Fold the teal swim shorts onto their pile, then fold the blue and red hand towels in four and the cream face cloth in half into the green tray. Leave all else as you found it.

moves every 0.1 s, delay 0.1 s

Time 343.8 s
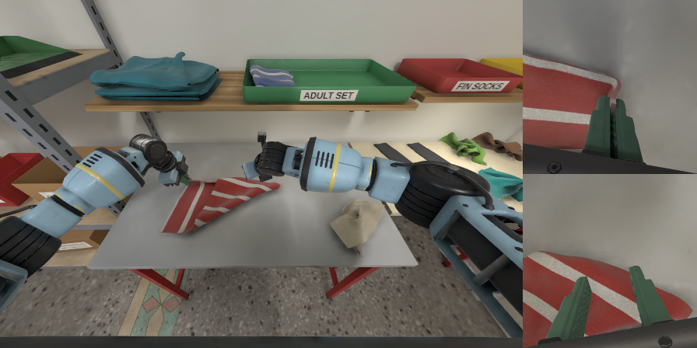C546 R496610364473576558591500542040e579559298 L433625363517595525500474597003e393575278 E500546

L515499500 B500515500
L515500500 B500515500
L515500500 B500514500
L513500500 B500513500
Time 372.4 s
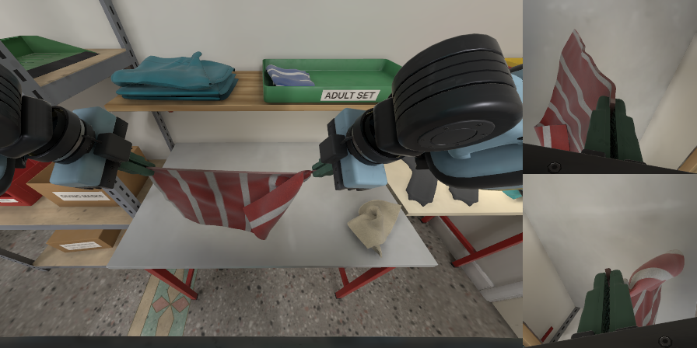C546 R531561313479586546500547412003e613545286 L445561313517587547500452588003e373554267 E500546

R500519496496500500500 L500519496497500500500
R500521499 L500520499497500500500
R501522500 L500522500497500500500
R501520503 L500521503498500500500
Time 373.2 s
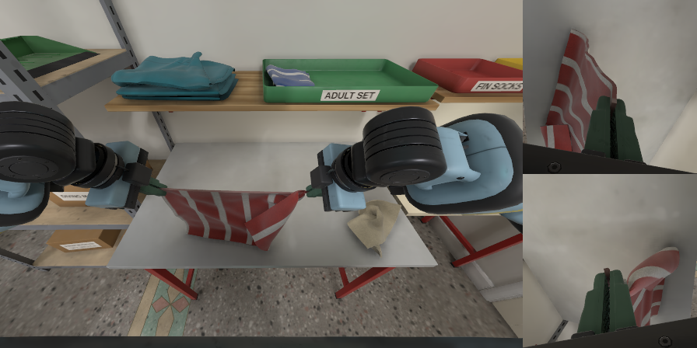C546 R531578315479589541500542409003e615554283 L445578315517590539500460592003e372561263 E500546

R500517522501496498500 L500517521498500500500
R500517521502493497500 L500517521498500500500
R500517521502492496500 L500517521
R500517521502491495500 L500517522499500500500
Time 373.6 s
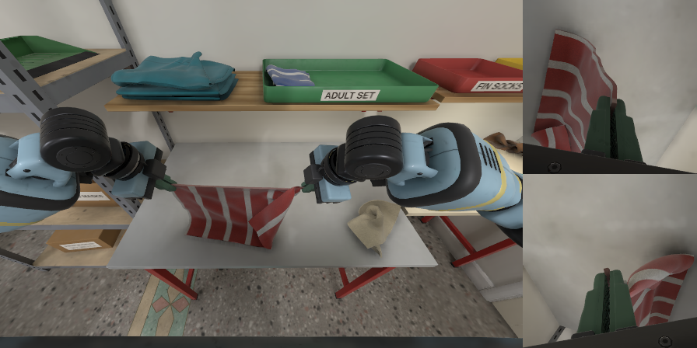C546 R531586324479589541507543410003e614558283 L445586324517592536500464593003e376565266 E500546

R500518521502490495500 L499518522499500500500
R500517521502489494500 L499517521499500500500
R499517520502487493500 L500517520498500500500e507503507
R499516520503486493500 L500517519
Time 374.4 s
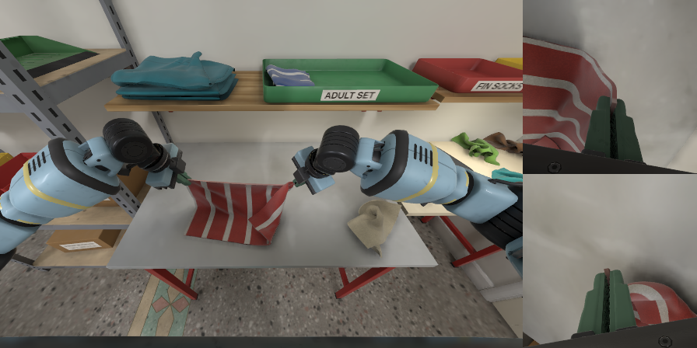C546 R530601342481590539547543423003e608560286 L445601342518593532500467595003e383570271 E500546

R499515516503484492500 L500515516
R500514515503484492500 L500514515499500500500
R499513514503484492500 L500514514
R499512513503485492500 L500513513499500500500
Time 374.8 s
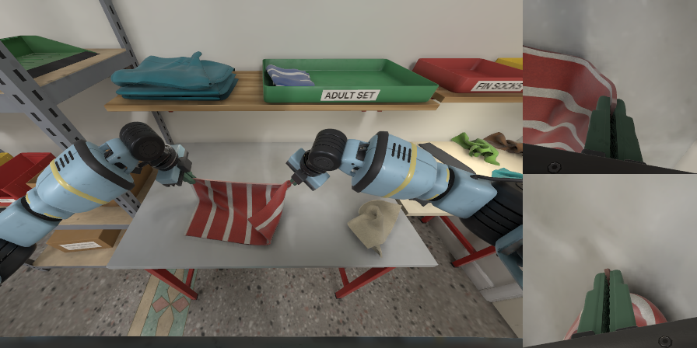C546 R530607349483591539569539439003e605560288 L445607349518594530500469595003e387572275 E500546

R499512513502485492500 L499512512
R498511512502485493500 L500511512499500500500
R498511511503486493500 L500511511
R499511509503486493500 L500511509499500501500
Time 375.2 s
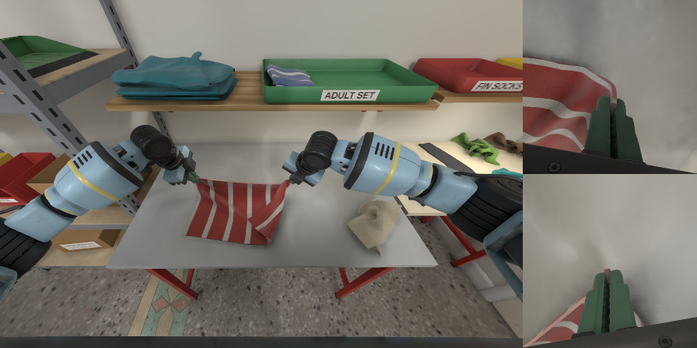C546 R530612355485591538585532459003e601560290 L445613355518594529500471596003e391574277 E500546

R499511508502486493500 L500511508
R499511506502487493500 L500510506498499500500
R499511505502488494500 L500511505
R499511505502488494500 L500511504498500500500
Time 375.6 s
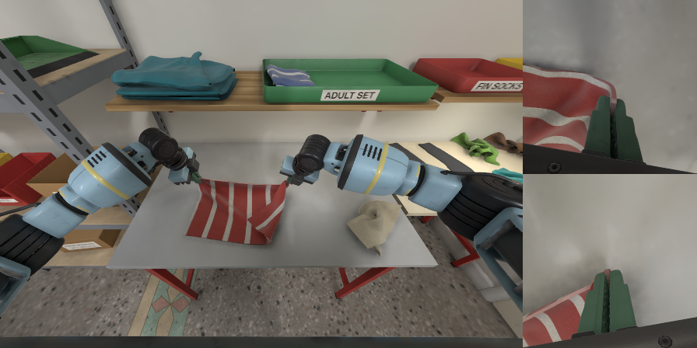C546 R529617358487591539595523478003e597561292 L445618358517595527500472596003e394575279 E500546

R499512504502488494500 L500512504497500500500
R499511503502489495500 L500511503497500500500
R499511502502490495500 L500511503497500500500
R499510502502490495500 L500510502497500500500
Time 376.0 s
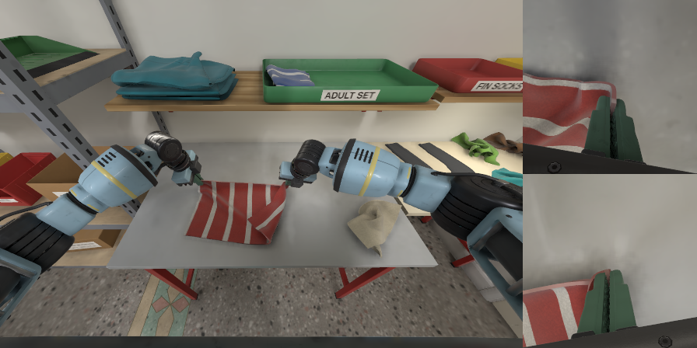C546 R529622360487591539599515496003e595562292 L445622360517596524500476597003e397576280 E500546

R499509502502491496500 L500509501
R500505501501495497500 L500506501499500500500
R500502500500498499500 L500503500
hold
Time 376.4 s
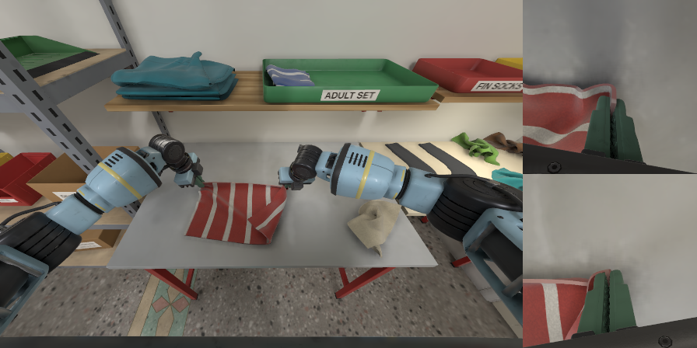C546 R528626361488591540599509508003e594563293 L445626361517596521500479598003e399577281 E500546

hold
hold
R500500500500500500508
hold
hold
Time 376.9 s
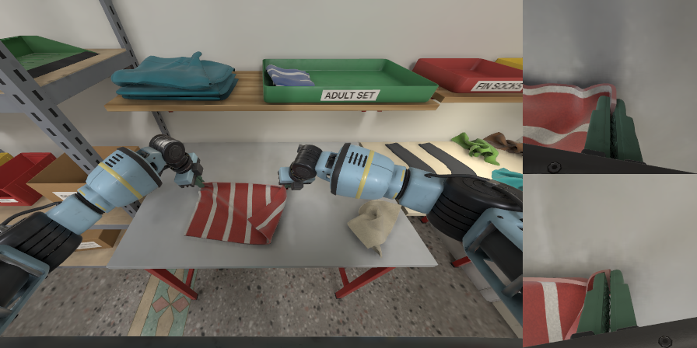C546 R528626361488591540599509509010e594563293 L445626361517596521500479598003e399577281 E500546

hold
R500500500500500500511
hold
hold
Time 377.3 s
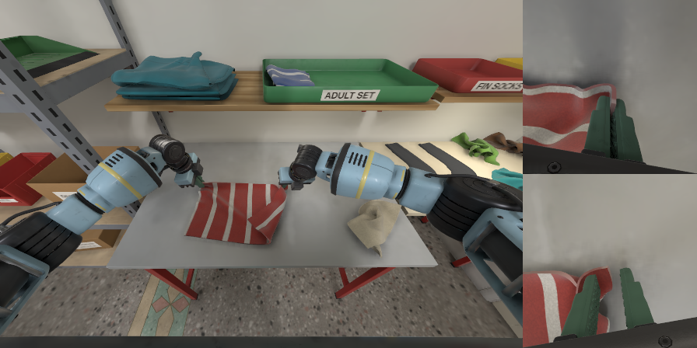C546 R528626361488591540599509509022e594563293 L445626361517596521500479598003e399577281 E500546

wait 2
R501491496503502497505
R502482491505505494509
R501482488504507494500e502488502
R499487486502508496500e498491503
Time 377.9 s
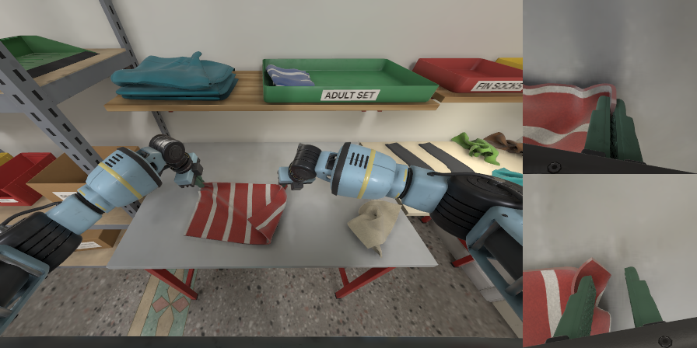C546 R529622359493590543600504506031e595561293 L445626361517596521500479598003e399577281 E500546

R492491485499511498500e490495505
R485493483497513500503
R477494482495514500500
R472495481495515500500
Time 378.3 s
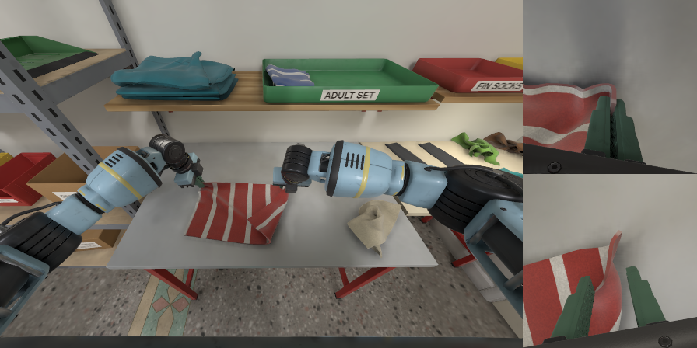C546 R525618352503590543600501490034e591558295 L445626361517596521500479598003e399577281 E500546

R468497480495516501500
R468498479495516501500
R470499479494515502500
R472502479494514503504
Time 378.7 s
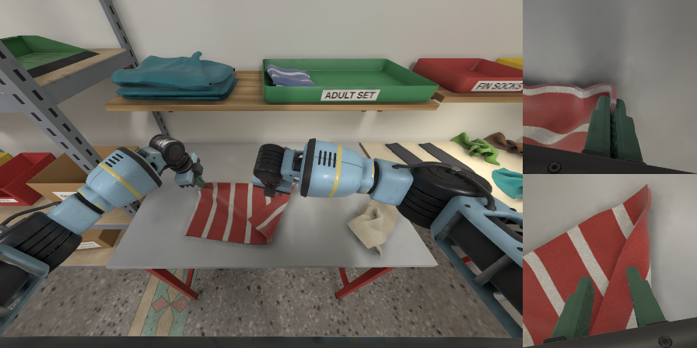C546 R512616344511593534594501467034e577559298 L445626361517596521500479598003e399577281 E500546

R474505480494513503500
R475507480494513503500
R476508481495512503500
R478509482495511503500
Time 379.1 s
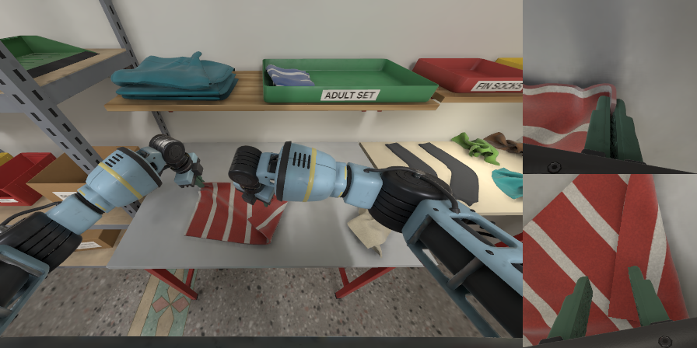C546 R501618335513597523586501448038e566563298 L445626361517596521500479598003e399577281 E500546

R480509484496510503500
R483509486496509503500e486505497
R490505491498505502503
L500500500
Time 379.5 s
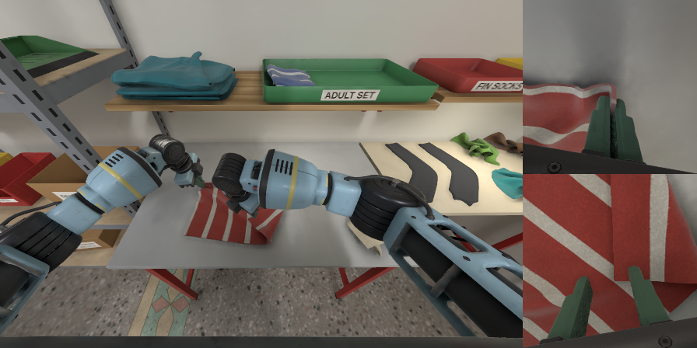C546 R492622328512598514576500435038e558567296 L445626361517596521500479598003e399577281 E500546

R499501500500500500494
hold
R500500500
hold
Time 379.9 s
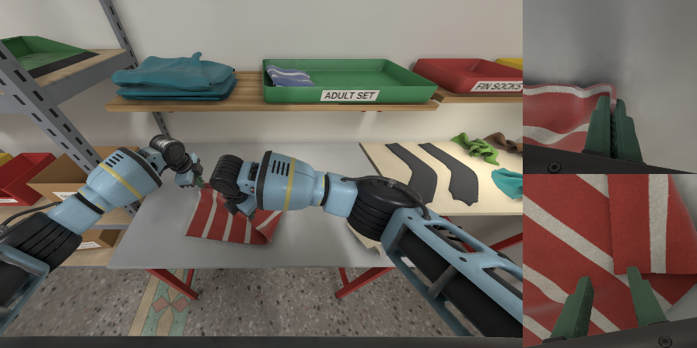C546 R491623327511598513575500434035e557567296 L445626361517596521500479598003e399577281 E500546

hold
hold
R500504501
R501509501
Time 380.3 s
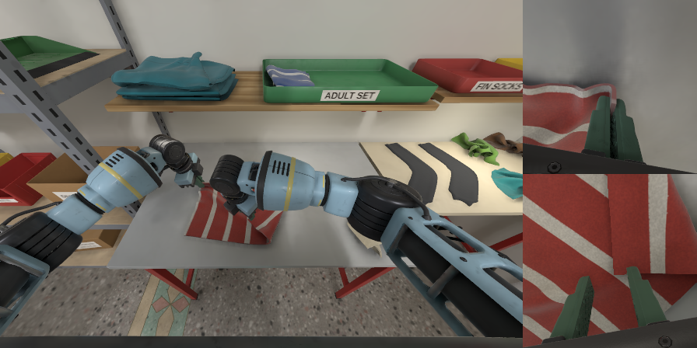C546 R491623327511598513576500434035e557567296 L445626361517596521500479598003e399577281 E500546

R501512500
R502512501
R501511501
R501510501
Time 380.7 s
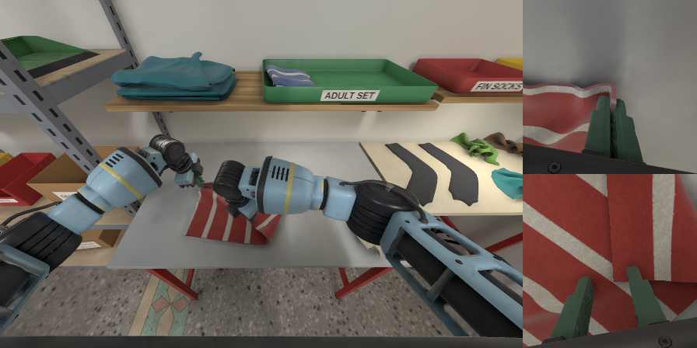C546 R492628328511598513575500434035e557569296 L445626361517596521500479598003e399577281 E500546

R500506500
hold
R500500500
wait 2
R500502500
R500503500
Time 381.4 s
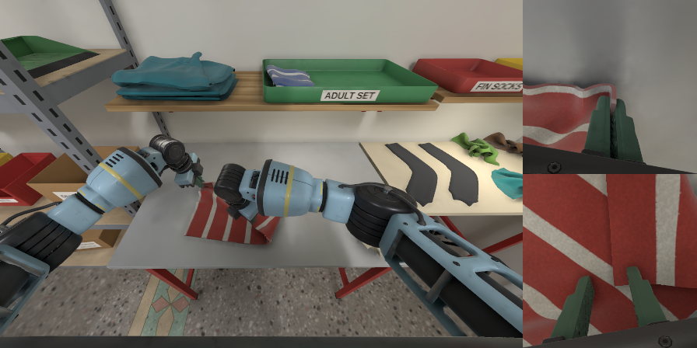C546 R492630328511598513576500434035e557570295 L445626361517596521500479598003e399577281 E500546

hold
hold
R501502499498500499492
R502502498497500497490
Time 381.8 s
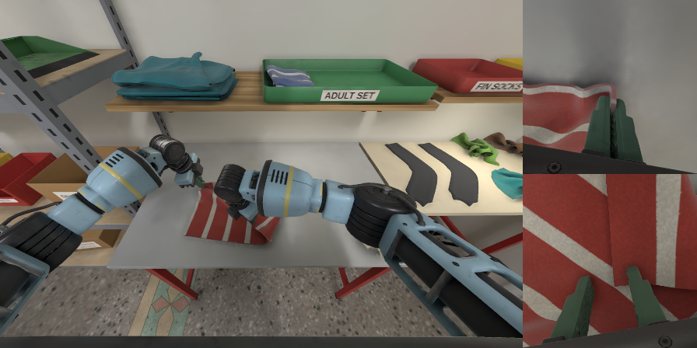C546 R492630328511598513576500434035e557571295 L445626361517596521500479598003e399577281 E500546

R502501499497500496500
R502502499497500496493
R502502498497500496500
R502501498497500496496
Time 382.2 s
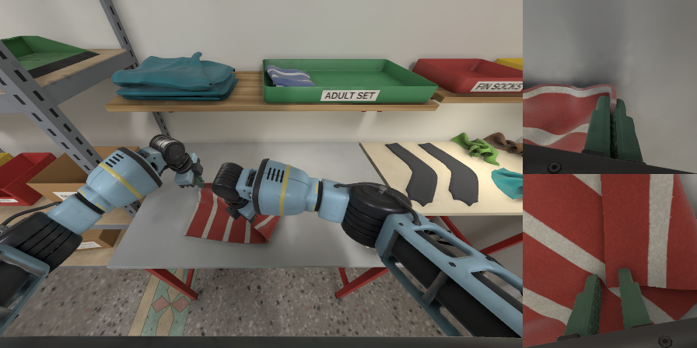C546 R492631327516598509575493435018e555570295 L445626361517596521500479598003e400577281 E500546

R503502498497500497500
R503502498497500497495
R503502498
R503502498499500499497
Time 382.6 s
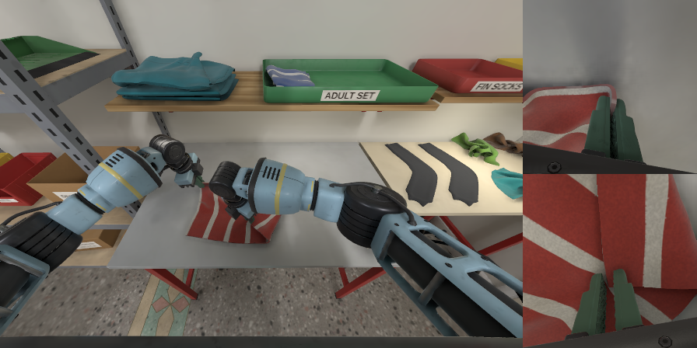C546 R493631326521598505575487435010e552569295 L445626361517596521500479598003e400577281 E500546

R503502498
R503502497
R503501497
R503501498
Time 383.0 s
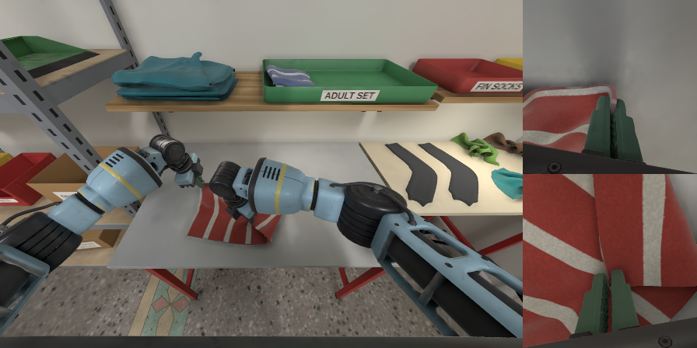C546 R494630326521598504575486435006e553570295 L445626361517596521500479598003e400577281 E500546

hold
R501502499
hold
hold
R502497499501499501500
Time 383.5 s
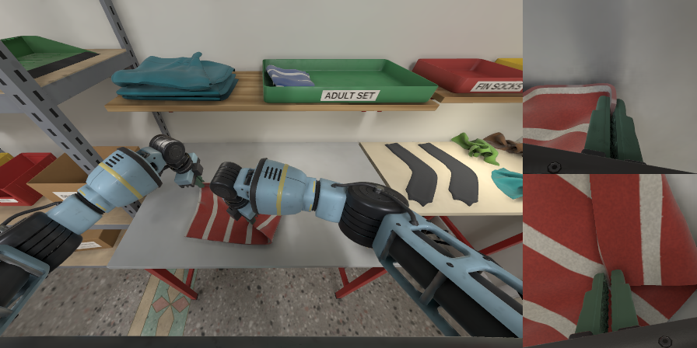C546 R494630325522598504575486435006e553570295 L445626361517596521500479598003e400577281 E500546

R503492498501497502500
R504488498502496502500
R504487498502496503495
R503487499502496503500
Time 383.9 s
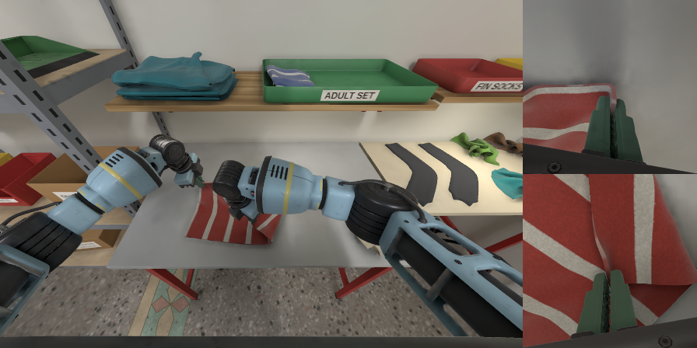C546 R496626324519598508578490439004e557569296 L445626361517596521500479598003e399577281 E500546

R502489498501497502500
R502493499501498501500
R501498499500499500500
R500500500
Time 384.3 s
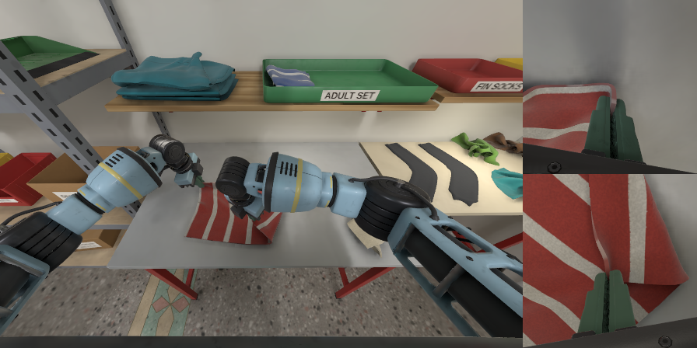C546 R497622324515598510581494441003e561567296 L445626361517596521500479598003e399577281 E500546

hold
hold
hold
R503494499501497502500
R505488497501495504500
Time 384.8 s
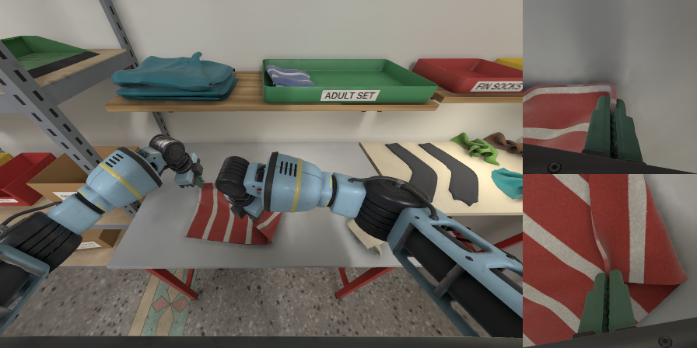C546 R497623324516598510581493441003e561567296 L445626361517596521500479598003e399577281 E500546

R508485496501494504500
R509485495501494504500
R510486494502494505500
R512487493502493505500
